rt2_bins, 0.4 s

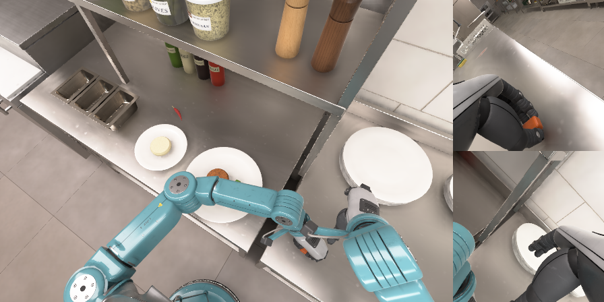R 544 -159 258, 0 0 -100, 100 0 0, 96, tips 15 -12 123, 21 106 124, 4 106 125. L 485 -157 29, 0 0 -100, 6 100 0, 16, tips 15 -31 124, 21 -62 126, 4 -63 125. Camera 325 -33 805, 36 28 -89, 54 -84 -5

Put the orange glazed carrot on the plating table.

0 128 128 128 128 128 128 0 128 128 128 128 128 128 128 128 128 127 127 119 129 128 128 214 127 137 130 128 121 130 128 126 128
